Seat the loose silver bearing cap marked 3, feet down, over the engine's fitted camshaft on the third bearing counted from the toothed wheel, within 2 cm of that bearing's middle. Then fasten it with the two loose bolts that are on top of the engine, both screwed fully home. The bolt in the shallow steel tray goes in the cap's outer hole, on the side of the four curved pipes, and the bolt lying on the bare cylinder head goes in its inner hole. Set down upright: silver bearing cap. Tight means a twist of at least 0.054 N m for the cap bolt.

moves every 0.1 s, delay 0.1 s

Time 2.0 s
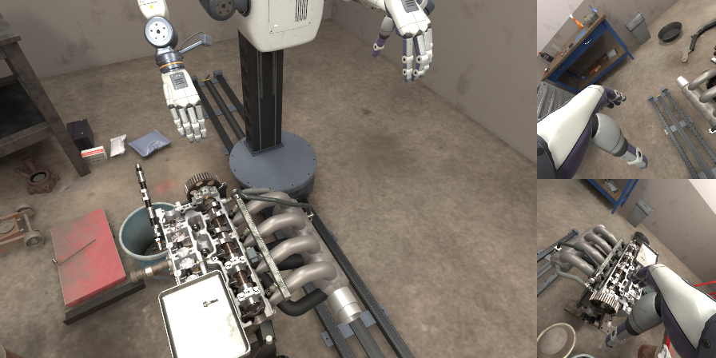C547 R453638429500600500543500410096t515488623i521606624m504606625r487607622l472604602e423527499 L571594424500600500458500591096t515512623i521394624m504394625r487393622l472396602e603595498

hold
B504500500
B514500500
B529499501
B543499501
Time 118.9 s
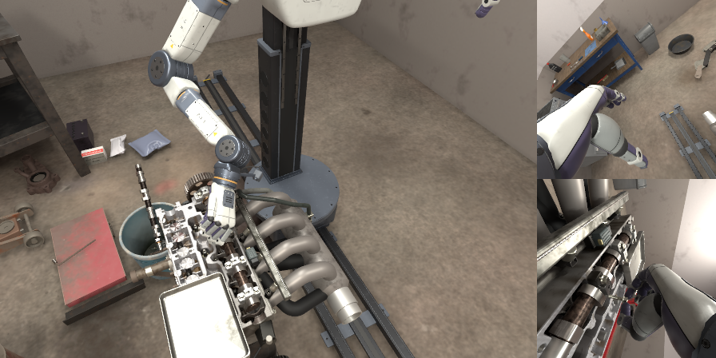C547 R463676366434569471541500409001t517534606i519557608m507544571r490540563l479540557e435622466 L594553376500600500457500590096t515512623i521394624m504394625r487393622l472396602e625554450

R509497505
R508500504
R505500502
R503501501
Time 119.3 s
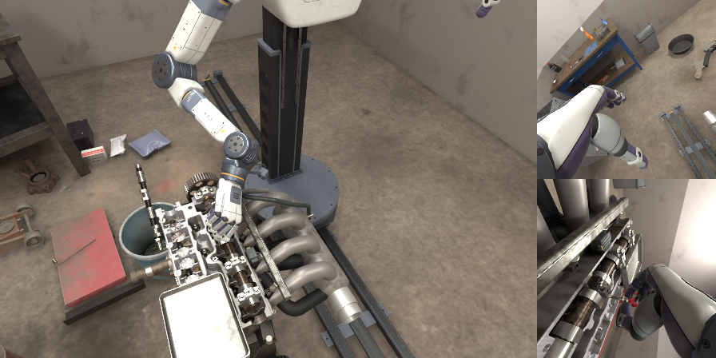C547 R466675367433568470541500409001t517534606i519557608m507544571r490540563l479540557e437623466 L594553376500600500457500590096t515512623i521394624m504394625r487393622l472396602e625554450

hold
hold
hold
R498501499
R497502499
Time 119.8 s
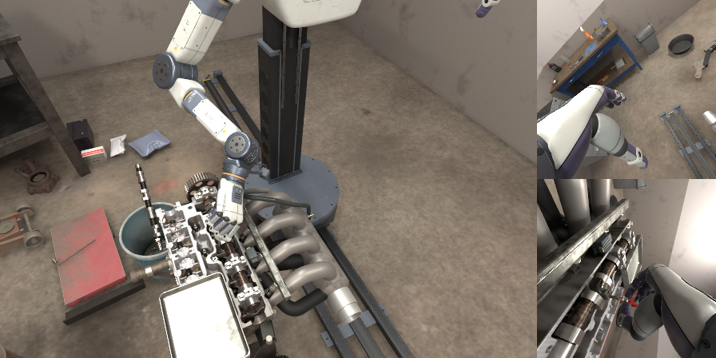C547 R466676367433568470541500409001t517534606i519557608m507544571r490540563l479540557e437623466 L594553376500600500457500590096t515512623i521394624m504394625r487393622l472396602e625554450

R497503499
R498504499
R499504500
hold
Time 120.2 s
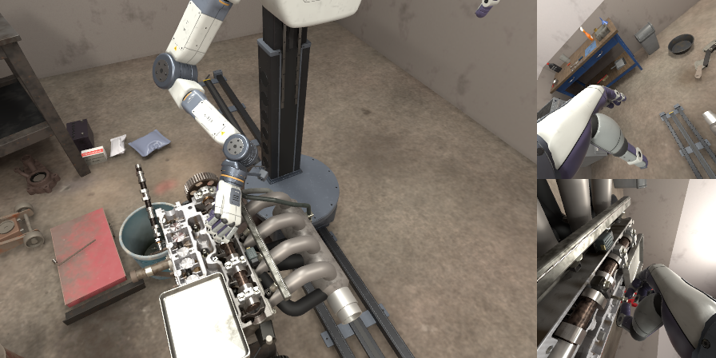C547 R465677367433568470540500409001t517534606i519557608m507544571r490540563l479540557e437623466 L594553376500600500457500590096t515512623i521394624m504394625r487393622l472396602e625554450

R500501500
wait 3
R500501500
R500503500
R500505501
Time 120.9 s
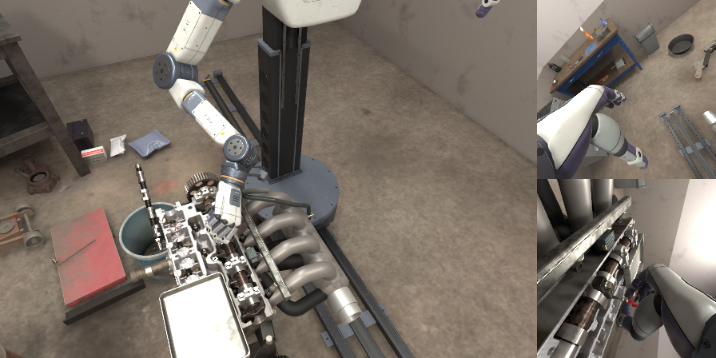C547 R465677367433568470540500409001t517534606i519557608m507544571r490540563l479540557e438623466 L594553376500600500457500590096t515512623i521394624m504394625r487393622l472396602e625554450

R501506501
R500506501
R500504500
R500502500
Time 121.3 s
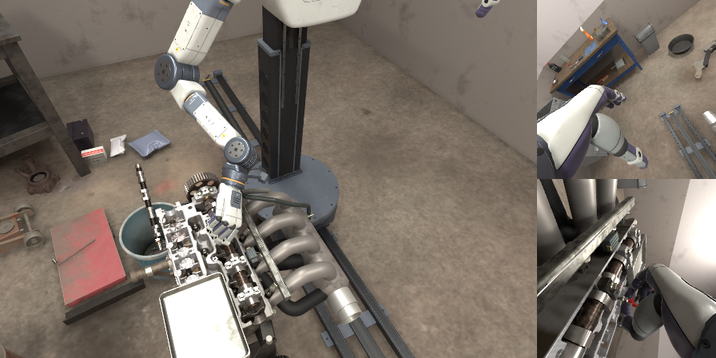C547 R465680367433568470540500409001t517534606i519557608m507544571r490540563l479540557e438624467 L594553376500600500457500590096t515512623i521394624m504394625r487393622l472396602e625554450

hold
hold
Ri500499500
Rt500501500i500499500
Rt500498501i500502500
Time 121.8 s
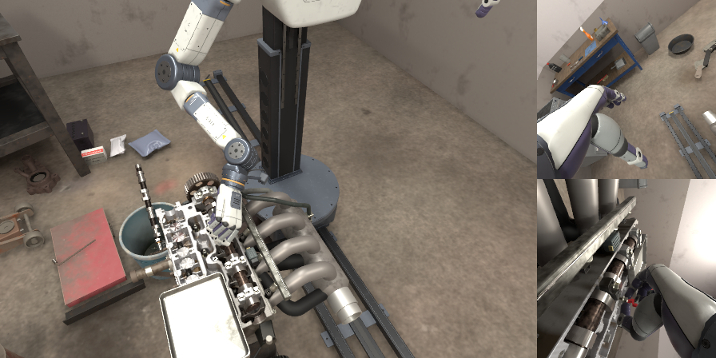C547 R465680367433568470540500409001t517534607i518557608m507544571r490540563l479540557e439624467 L594553376500600500457500590096t515512623i521394624m504394625r487393622l472396602e625554450

Rt500496500i500504499
Rt500496500
Rt500498499i499504500m500500501
Rm500500502r500500501l500500501
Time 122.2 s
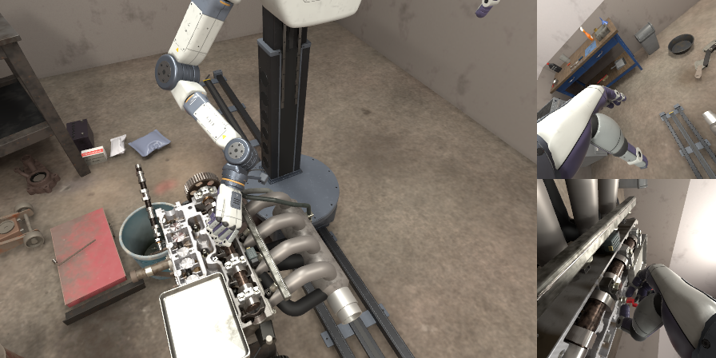C547 R465680367433568470540500409007t517531606i518561607m507544571r490540563l479540557e438624467 L594553376500600500457500590096t515512623i521394624m504394625r487393622l472396602e625554450

Rt500501500r500500502l500500502
Rm500500502
Rr500500502
Rm499500502l500499501
R500499500
R500497500
R501492501501500498500
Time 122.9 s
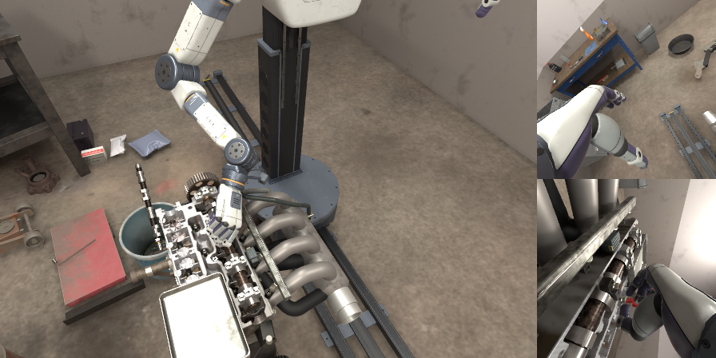C547 R465680367433568470541500409006t517532606i518563608m506543574r490540566l479539559e438624467 L594553376500600500457500590096t515512623i521394624m504394625r487393622l472396602e625554450

R501491501503500494500
R500494501506500489500
R500499500507500485500
R500499499508500483500
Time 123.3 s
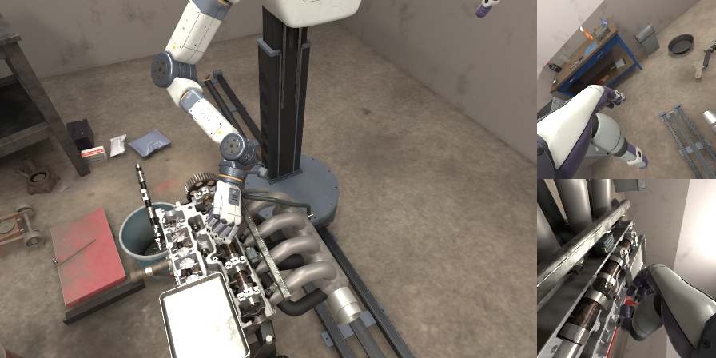C547 R466677368441576474541500409006t517532606i518563608m506543574r490540566l479539560e434621466 L594553376500600500457500590096t515512623i521394624m504394625r487393622l472396602e625554450

R500500500508500482500
R499499500508500482500
R499500500508500483500
R499500500508500483500
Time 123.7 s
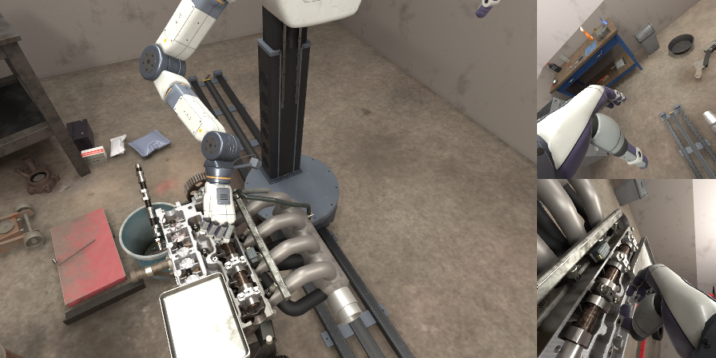C547 R467678368462591483541500409006t517532606i518563608m506543574r490540566l479539560e428615464 L594553376500600500457500590096t515512623i521394624m504394625r487393622l472396602e625554450

R499500500508500483500
R499500500508500482500
R499501500508500483500
R500502500508500484500
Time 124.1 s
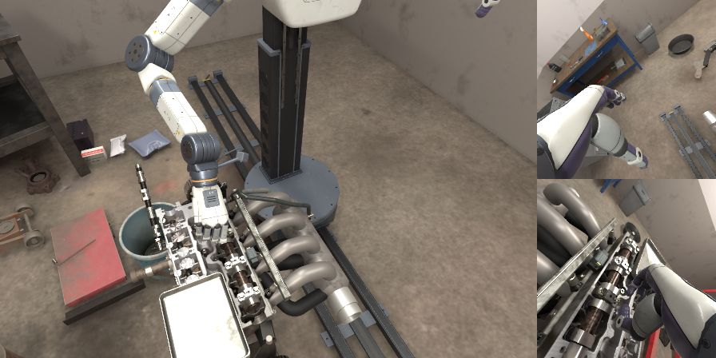C547 R467678368486599493541500409006t517532606i518563608m506543574r490540566l479539560e421607461 L594553376500600500457500590096t515512623i521394624m504394625r487393622l472396602e625554450

R500504500506500488500
R500506500
R500507501501500498500
hold
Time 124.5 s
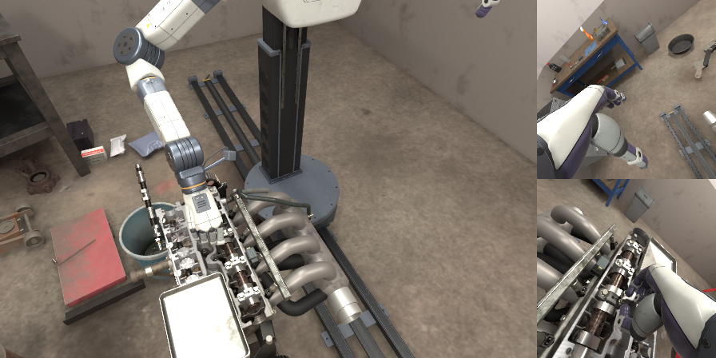C547 R468680369500600500541500409006t517532606i518563608m506543574r490540566l479539560e420604458 L594553376500600500457500590096t515512623i521394624m504394625r487393622l472396602e625554450

hold
hold
R500500500500501500500t500505500i500495500
hold
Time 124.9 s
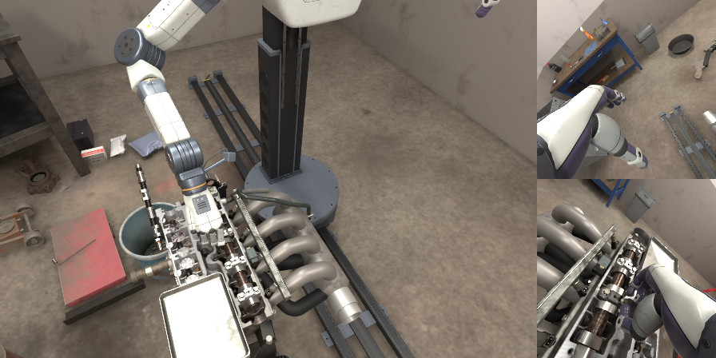C547 R468681369500600500540500409005t517532606i518562608m506543574r490540566l479539560e420604458 L594553376500600500457500590096t515512623i521394624m504394625r487393622l472396602e625554450

Ri501495500
Rt500499500i501495500
Rt500497500i501495500
R500500499500504500500i500495500
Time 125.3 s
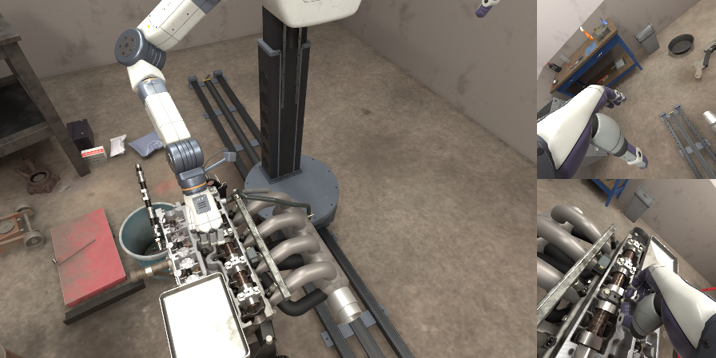C547 R468681369500600500540500408000t517534607i519556608m506543574r490540566l479539560e420605458 L594553376500600500457500590096t515512623i521394624m504394625r487393622l472396602e625554450

R500501500500519500500t500501499i500498498m500500499
R500501502500535500500t500504498i500497497m500500497r500500498l500501498
R499500503500547500500i501498498r500500497l501500497
R499500502500553501500t501504499i501495498m500500497l501500497e562552521
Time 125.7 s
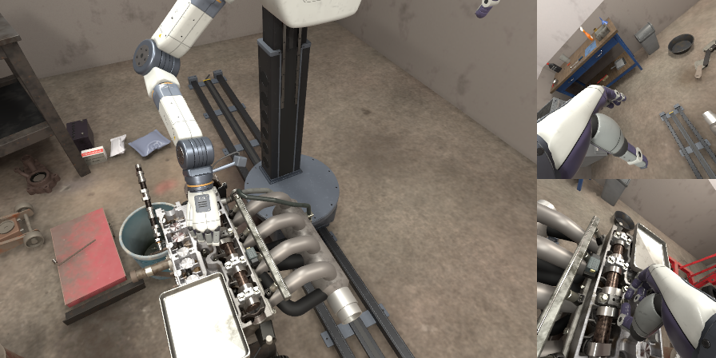C547 R468681369501600500499500400000t517535605i519556608m506543572r490540564l479539558e432620468 L594553376500600500457500590096t515512623i521394624m504394625r487393622l472396602e625554450

R500501501500556501500t501504499i501494497m500500497r500500497l501500498
R501501501500556501500m500500497r500500497l500501498
R502501502500556501500t501506498i501493497m500500497l500501498e569526485
R502501501500556501500t501507497i502493496m500500497r500500497l500500498
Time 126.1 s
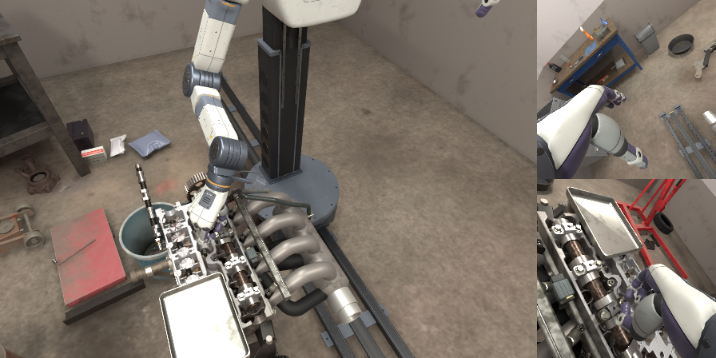C547 R467681370501600500428500431000t517535606i519555608m506544568r490540561l479540555e460635467 L594553376500600500457500590096t515512623i521394624m504394625r487393622l472396602e625554450

R503501501501556500500t501508497i502492496m500500497l500501498e554506466
R503501500501556500500m500500497r500501497l500501498e544497459
R503501499501556501500
R503501499501557501500t501508496m500501498l500501498
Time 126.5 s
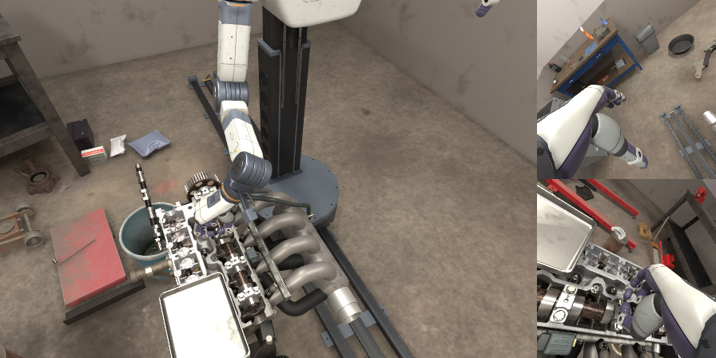C547 R468681370500600500400500504000t517535607i520555608m506544565r491541558l479541553e480635452 L594553376500600500457500590096t515512623i521394624m504394625r487393622l472396602e625554450

R503501499501542500500i500492495r499501499
R502501498500521500500
hold
R501501499t502507496m500501499r500501499
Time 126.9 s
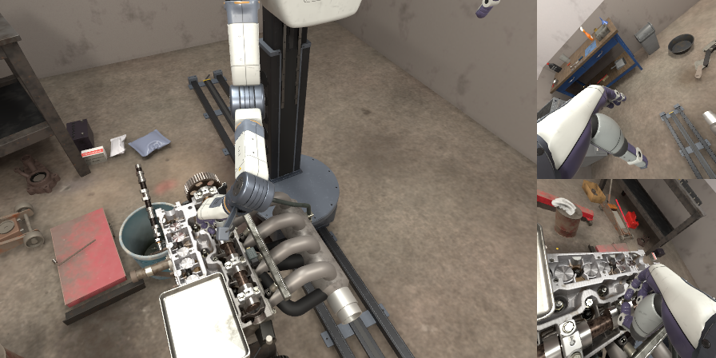C547 R468681370500600500409500541000t517535606i519555608m506545564r490542557l478542551e488632443 L594553376500600500457500590096t515512623i521394624m504394625r487393622l472396602e625554450

Ri502492496
Rt501503498i501496498
Rt499500500i499500500m500499501r500499501
R500500498500499500500t499497501i499502500
Rt499495502i499505500
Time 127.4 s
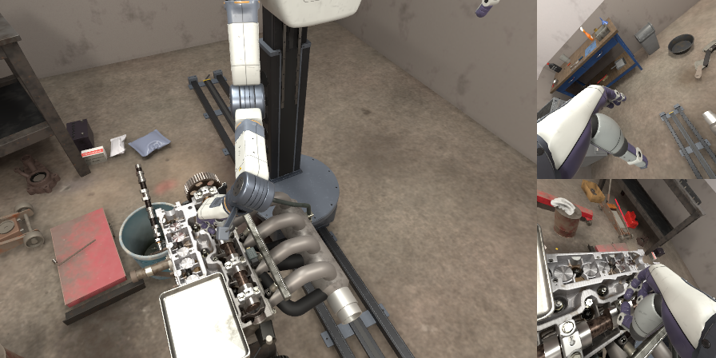C547 R468681370500600500409500541000t517535606i518556608m506545563r490542557l478542551e488632443 L594553376500600500457500590096t515512623i521394624m504394625r487393622l472396602e625554450

R500500499500485500500t500495501i499508500m500500502r500499502l500499502e487505510
R499499499500464500500t500498499i499506499m500500506r500498503l500499503
R498499500500449500500i500503500m500500506r500499506l501497504
R498499501500445500500m500500506l501499505
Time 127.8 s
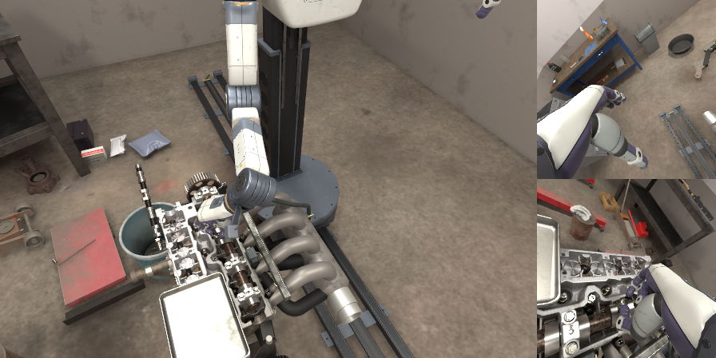C547 R468681370500600500400500509008t517531607i518563608m506544567r490540559l478540553e479635452 L594553376500600500457500590096t515512623i521394624m504394625r487393622l472396602e625554450

R498500500500444500500i500499500m500500502e444501537
R499500499500444500500m500500502r500500502l500500503
R500500498500444499500t501500500m500500502r500500502
R500500499500444499500r500500502l500500502e434475518
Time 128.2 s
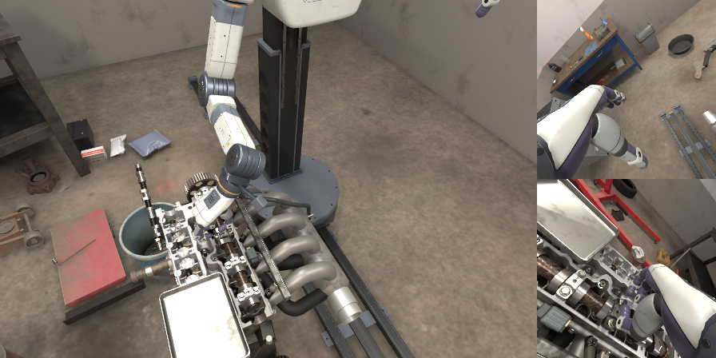C547 R468681370499600501424500435007t517531606i518563608m506544571r490540564l479539558e456633466 L594553376500600500457500590096t515512623i521394624m504394625r487393622l472396602e625554450

R499500499499444499500m500500502
R499499499499444499500
R500499498500447498500
R501499498500450498500m500500501
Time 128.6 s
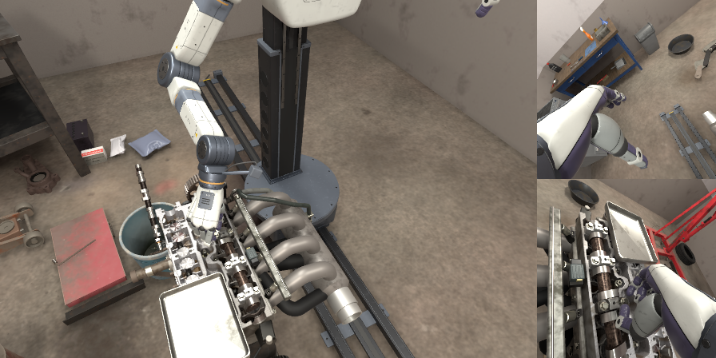C547 R468681370499600500494500400007t518531606i518563608m506544573r490540566l479539560e429617466 L594553376500600500457500590096t515512623i521394624m504394625r487393622l472396602e625554450

R500499498500455498500
R499499498500463499500
R498498497500470499500
R498498498500473499500
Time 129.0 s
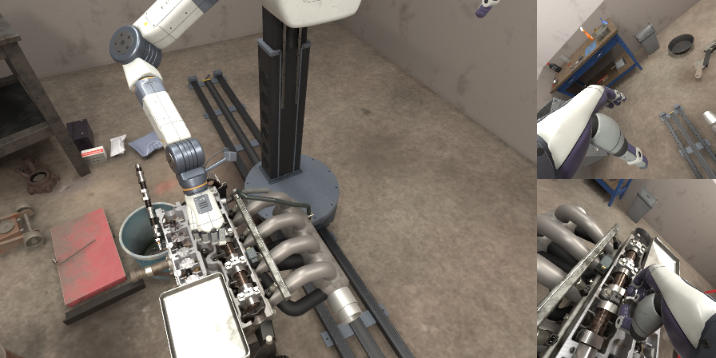C547 R468681369499600501552501415007t518531606i518563608m506544574r490540566l479539560e416595451 L594553376500600500457500590096t515512623i521394624m504394625r487393622l472396602e625554450

R498499497499473499500
R499499498500471499500
R501499499500469499500
R502499499500467499500
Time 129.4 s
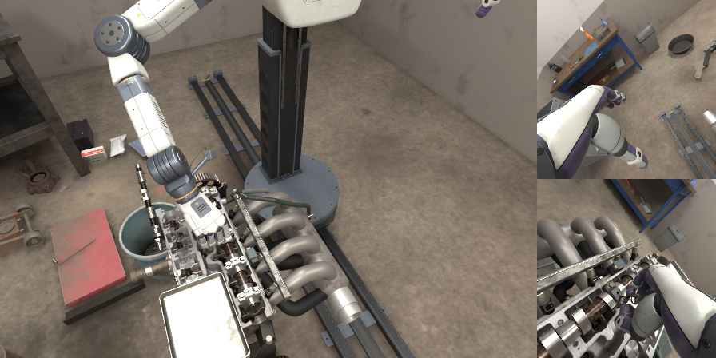C547 R468681369499600501581501442007t518531606i518563608m506544574r490540566l479539560e418594445 L594553376500600500457500590096t515512623i521394624m504394625r487393622l472396602e625554450

R502500500500460500500
R502500499500451500500
R502500500500446500500
R502500500500444500500
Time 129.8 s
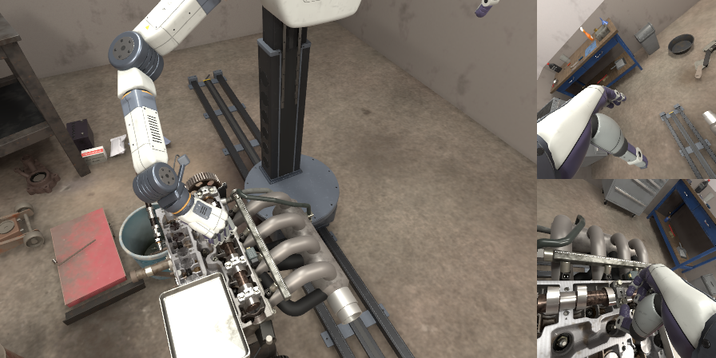C547 R469681369500600500600500499007t518531606i518563608m506544574r490540566l479539560e429601436 L594553376500600500457500590096t515512623i521394624m504394625r487393622l472396602e625554450

R501500501500443501500
R501500501500444501500
R500501501500444501500
R499501501500444501500
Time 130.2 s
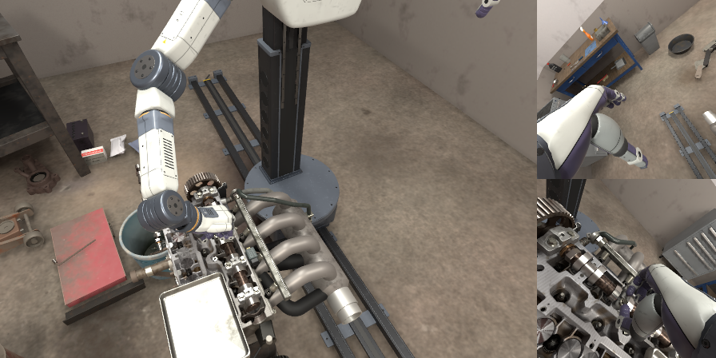C547 R469681369501600499571500571007t518531606i518563608m506544574r490540566l479539560e445602421 L594553376500600500457500590096t515512623i521394624m504394625r487393622l472396602e625554450

R499501500501459502500
R499500500501481502500
hold
hold
